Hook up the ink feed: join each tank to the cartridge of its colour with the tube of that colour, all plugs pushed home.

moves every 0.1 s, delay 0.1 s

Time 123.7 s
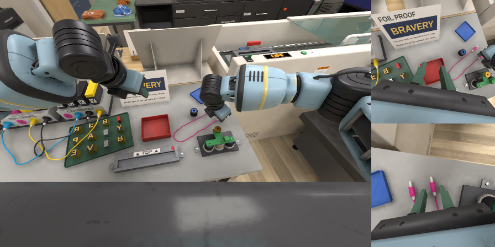C554 R538618346533592522555500416032e589547305 L462575338515587548596500471033e384551290 E500554

R503505502
hold
R500500500
R500500500500500500468
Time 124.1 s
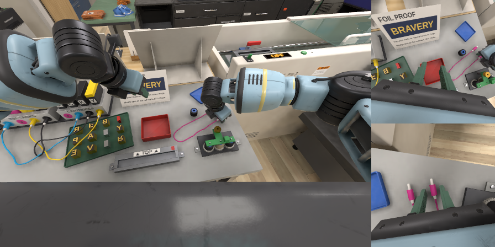C554 R539620347533592522555500417032e589549305 L462575338515587548596500471033e384551290 E500554

hold
R500500500
hold
hold
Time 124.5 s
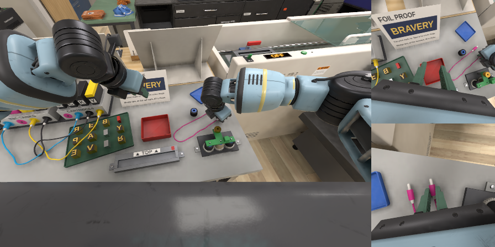C554 R539620347533592522555500417013e589549305 L462575338515587548596500471033e384551290 E500554

hold
R500495499
R499488499
R500482500
R501478500
R502471496e506482499
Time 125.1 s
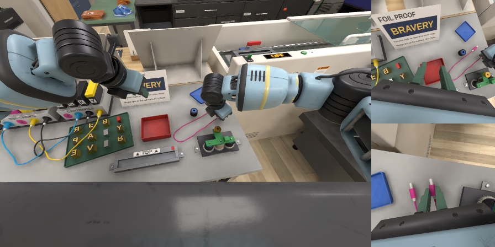C554 R539616347533592522555500417013e590547304 L462575338515587548596500471033e384551290 E500554

R502465491 L501500500
R503464486 L504500501500501500500
R503466483499501500500 L508501503500502500500
R505470480 L514502505500504500500
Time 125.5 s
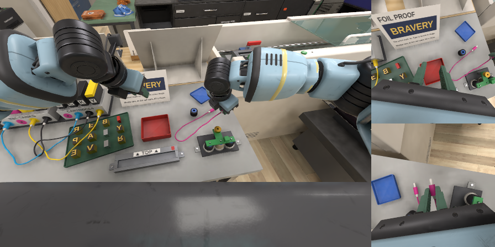C554 R540602343533592522555501417013e593539303 L463575338515587548595500470033e385551290 E500554

R507473476e513483493 L518503506500505500500
R510477472 L523504507500506500500
R511481469500501500500e515483490 L527505509500508500500
R509488471e512481491 L533507512500509500500
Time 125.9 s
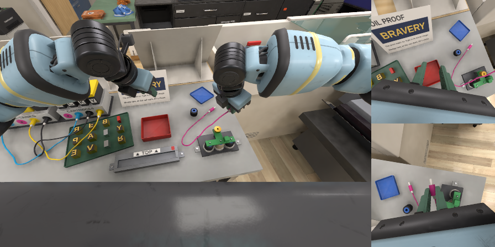C554 R543590333533592522555500416013e599533300 L470576341518587547593500463033e390552294 E500554

R507492475 L537507513500510500500
R505496481 L538509513500510500500
R503497488 L538509513501510500500
R501499493 L537511511501511500500
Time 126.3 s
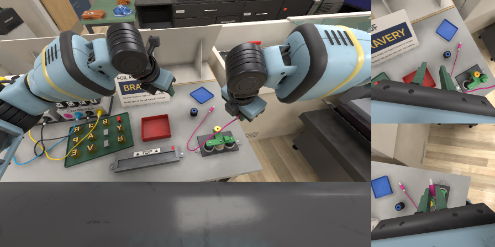C554 R546586322533592521554500416013e604527297 L485580346525587543587500450033e401554300 E500554

L536513509500511499500
L536515510500511499500e526504508
L535517510500511500500
R500500501500501500500 L533518508501510500500
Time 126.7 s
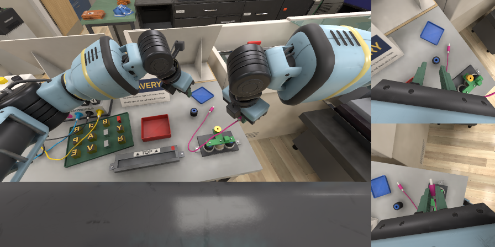C554 R547585320533592521554500416013e604527297 L501585351532587538578500437033e414556305 E500554

L531519506500510499500
R500500500 L529522506500510500500
L527525506501510500500
L523525504501509500500
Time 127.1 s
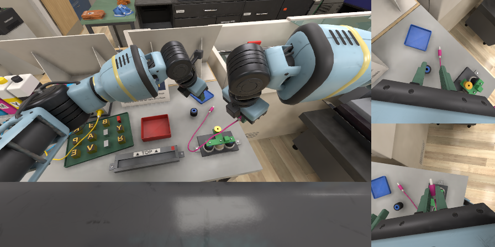C554 R547585320533592521553500415013e604527297 L515594354537587533567500426033e425559306 E500554

L518523502500507499500
L514519501500505499500
L511518500500504500500
L508513500500503500500
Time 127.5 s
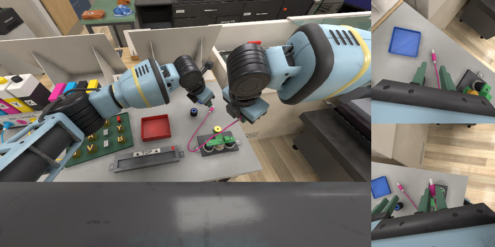C554 R547585320533592521553500415013e604527297 L524604355541587529558500419033e432564306 E500554

L505510500
L502505500
hold
hold
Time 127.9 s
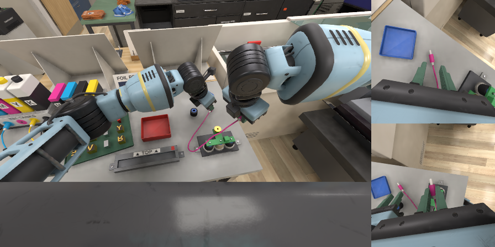C554 R547585320533592521553500415013e604527297 L526608355542587528556500417033e435566305 E500554

L500500500
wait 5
L501502501500498500500
L502504501500495500500
L503505502500491500500e506499500
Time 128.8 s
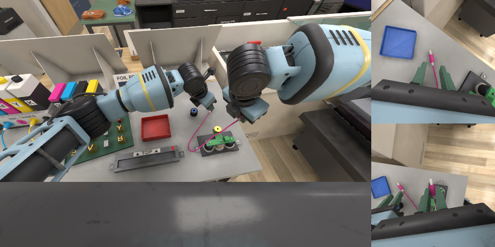C554 R547585320533592521553500415013e604527297 L526608356541586528557500418033e435566305 E500554

L504506502500489500500
L505507503501488500500
L504509503500487500500
L504508503500487500500
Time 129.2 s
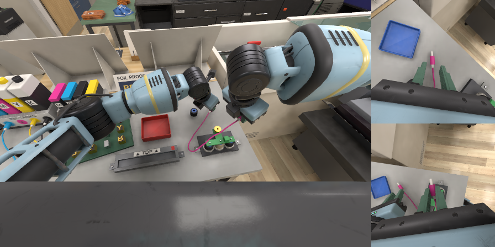C554 R547586320533592521553500415013e604527297 L528611357537586534569500427033e438567305 E500554

L504508502500488501500
L502506501500490501500
L501504502500493500500
hold
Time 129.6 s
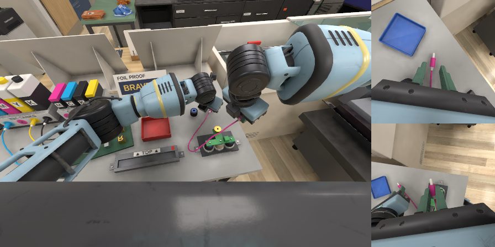C554 R547586320533592521553500415013e604527297 L529614358529587540580500441033e443569304 E500554

L500501501500499500500
hold
hold
hold
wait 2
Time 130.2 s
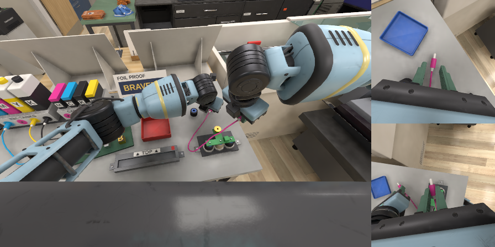C554 R547586320533592521553500415013e604527297 L529615358528587541582500443033e444569304 E500554

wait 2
L501502501
L502505502500499500500
L503508503
L504509505501499500500
L503508504
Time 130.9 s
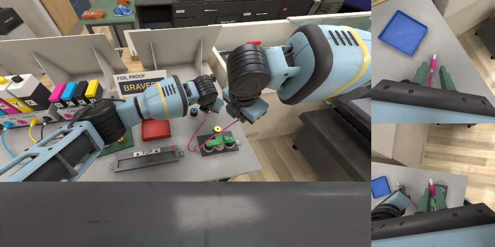C554 R547586320533592521553500415013e604527297 L530617359528587541583500444033e445570304 E500554

L502507503500499500500
hold
hold
hold
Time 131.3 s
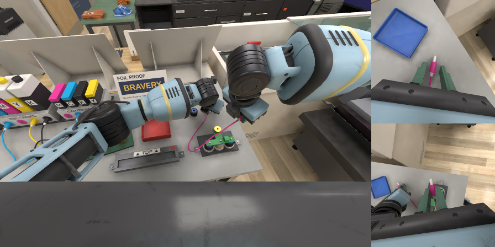C554 R547586320533592521553500415013e604527297 L531620360527587542583500445033e447571303 E500554

L500500500500500500467
hold
hold
hold
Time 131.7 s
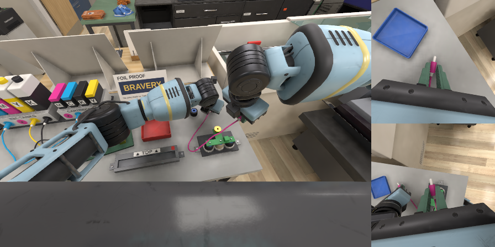C554 R547586320533592521553500415013e604527297 L531620360527587542583500445014e447571303 E500554

hold
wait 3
R499497500500499500500 L499496500
R498494500500498500500 L497492500
R498491500500497500500e498489499 L496486500
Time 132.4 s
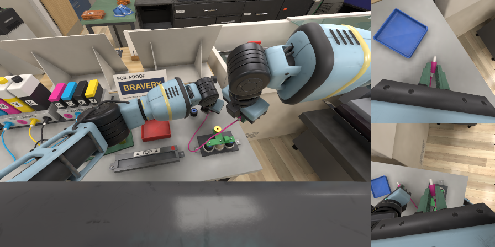C554 R546585320533592521554500416013e604527297 L531619360527586542583500445013e447570303 E500554

R498488501500497500500 L496481500e493489505
R496484502500495500500e497481497 L495475500
R494480504500494500500 L493470500500499500500
R492481504499492500500 L490470498
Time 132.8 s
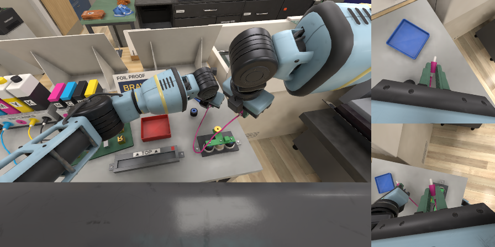C554 R545578321531592523559500419013e604520296 L529609360527586542584500445013e444566305 E500554

R491478505500490500500 L488463499500498500500e488481504
R490480506500489500500 L486463497500497500500
R489482507500489500500 L486462496500497500500
R488485507500490500500 L483464497499497500500
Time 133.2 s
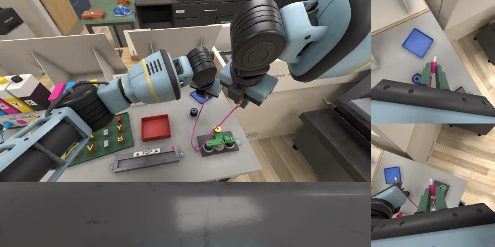C554 R541570323528592527570500429013e602516295 L523594359526586543585500448013e439559307 E500554

R488486508500490500500 L482463498500496500500
R487488507500489500500 L479465498500495500500
R487490507500489500500 L477467497500495500500e484482501
R486491507500489500500 L475469497500494500500
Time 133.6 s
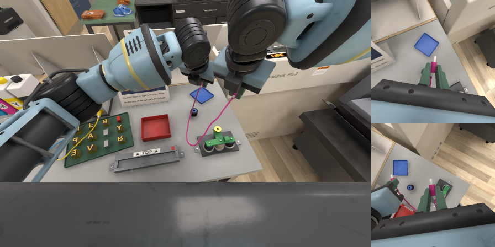C554 R535564326523592531581500441013e599514296 L515578358524586545589500453013e433553308 E500554

R485491507500489500500 L473471497500493500500
R486493507500490500500 L471476496499492500500
R486492508500490501500 L469476495499492500500
R486494509500489501500 L466479492499492500500
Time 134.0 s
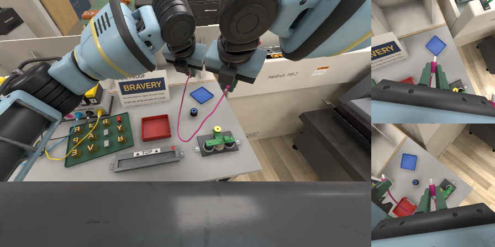C554 R529561330518592534589500455013e596513297 L503567356519586547593500463013e425547308 E500554

R486495509500489500500 L464482490500491500500
R486495509500489500500 L464486490500491500500e474492494
R485496509500489500500 L463489490499491501500
R485497508500490500500 L462491489499491501500e471492491
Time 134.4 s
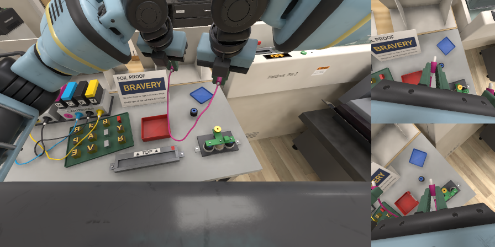C554 R523559334512592536595500470013e593513299 L488559352513586549597499476013e414544306 E500554

R485497508500490500500e492498502 L462493487499491500500e467488488
R485497508500489500500 L462495486499492500500
R486497509500489500500 L463497487499492500500e468489485
R487499509500491500500 L465498488499492500500e470486484
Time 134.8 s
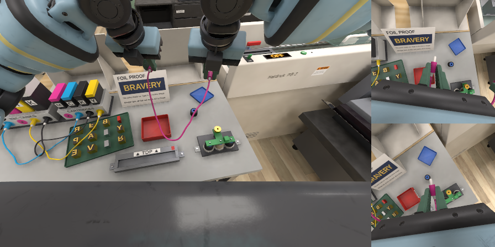C554 R517557337506593538599500486013e589512300 L471557346507587549599499488013e401540302 E500554

R489498508500492501500 L469496490499493500500
R490497505501493501500 L475496491499495500500
R492499504500494500500 L480500492499496501500
R494499503500496500500 L484500494500497501500
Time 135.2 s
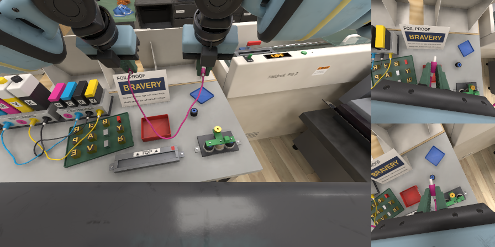C554 R512556340501592538600500497013e586513301 L459555342502587549600499498013e390536295 E500554

R496499502500497500500 L489500496500497500500
R498499501 L494500498
hold
hold
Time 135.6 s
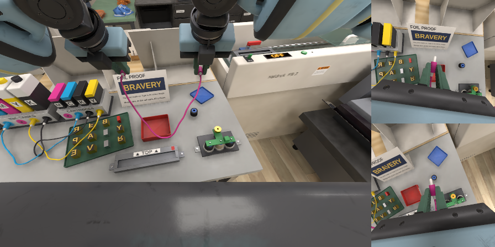C554 R510556341500592538600500501013e585513301 L454555340500587549600499501013e387537292 E500554

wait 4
B500502501
B499506501
B499509502
B499512502
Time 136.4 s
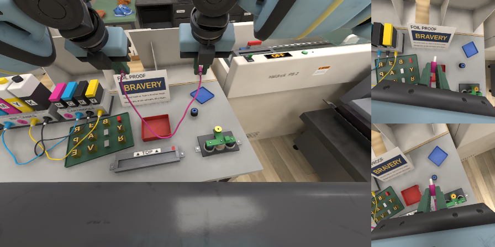C554 R510556341499592538600500501013e585513301 L454555340500587549600500501013e386537292 E500554

B499514503
B498517504
B498520505
B497522505
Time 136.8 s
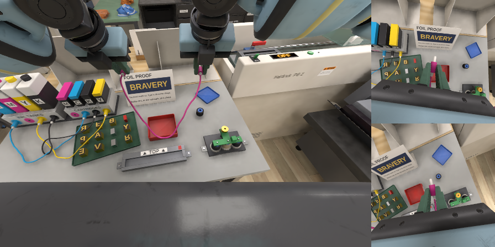C554 R510556341500592538600500501013e585513301 L454555340500587549600500501013e386537292 E500554

R498500500 B497524505
B497527506
B497530507
B497531507
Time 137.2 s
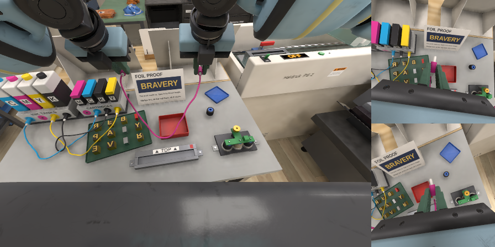C554 R510556341500592538600500501013e585513301 L454555340500587549600500501013e386537292 E500554

B496533507
B496534508
B496536508
B496537508
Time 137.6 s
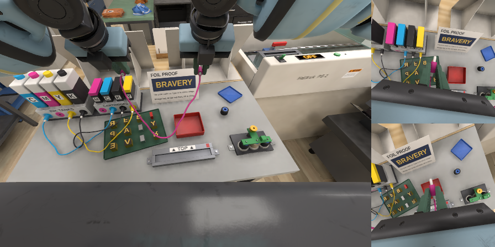C554 R510556341500592538600500501013e585513301 L454555340500587549600499501013e386537292 E500554

B496538509
L500500500 B496539509
B495539509
B495540509
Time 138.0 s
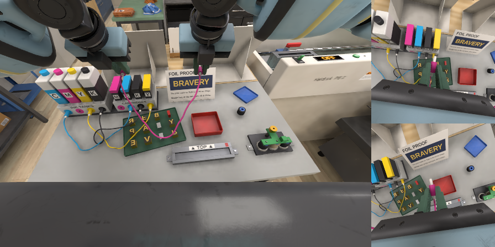C554 R510556341500592538600500501013e585513301 L455555340500587549600499501013e387537292 E500554

B495540509
B496540509
B496539509
B496539509
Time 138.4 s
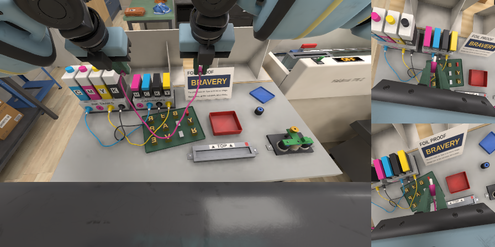C554 R510556341500592538600500501013e585513302 L455555340500587549600499501013e387537293 E500554

B496538508
B496537508
B496535508
B496534508
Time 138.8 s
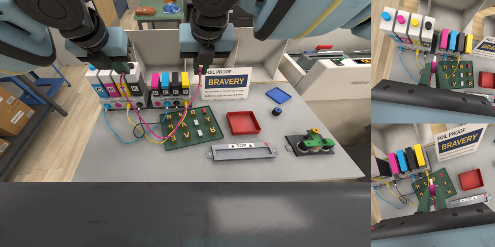C554 R510556341500592538600500501013e585513301 L455555340500587549600499501013e387537292 E500554

B496532507
B496531507
B497529506
B497527506
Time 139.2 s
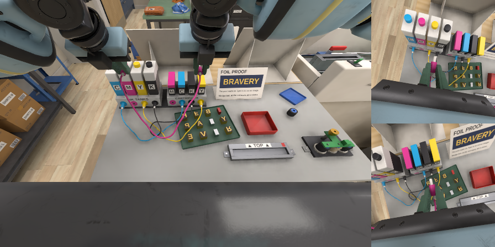C554 R510556341500592538600500501013e585513301 L455555340500587549600499501013e387537292 E500554

B498524506
B498521505
B498519504
B498516503
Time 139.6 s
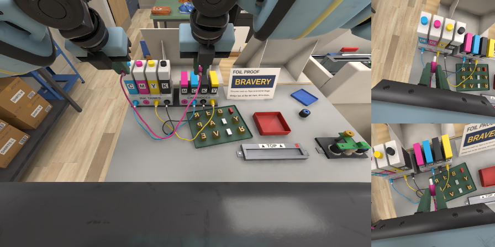C554 R510556341500592538600500501013e585513301 L455555340500587549600499501013e387537292 E500554

B498513503
B499510503
B499508502
B500505501
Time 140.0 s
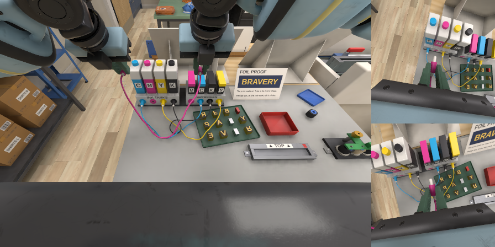C554 R510556341500592538600500501013e585513302 L455555340500587549600499501013e387537293 E500554

hold
hold
hold
hold
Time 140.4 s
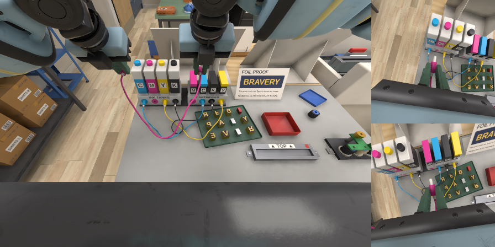C554 R510556341500592538600500501013e585513301 L455555340500587549600499501013e387537292 E500554

hold
hold
hold
hold
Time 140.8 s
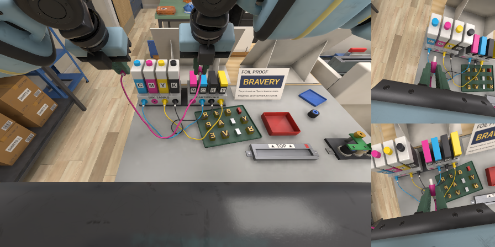C554 R510556341500592538600500501013e585513301 L455555340500587549600499501013e387537292 E500554

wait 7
R500503500 L501503500
R500507500 L501507500
R499512501 L502511501
R498515501 L503515502
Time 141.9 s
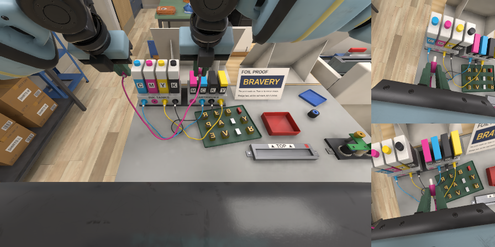C554 R510558341500592538600500501013e585514302 L455557340500587549600499501013e387537293 E500554

R499519502 L504520503
R500523503 L505523503
R500527504 L506526503
R498529504 L507529504
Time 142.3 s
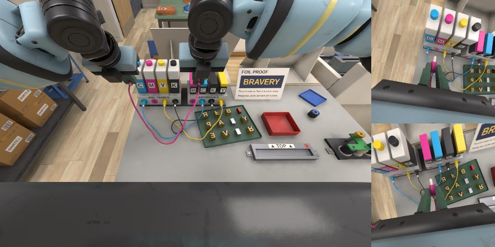C554 R510567342500593538600500501013e585518303 L457566342500587549600499501013e387542293 E500554

R497530504e498513504 L506531504
R497531504 L505532504
R498531504 L505532505e502513500
R499531504 L505530507
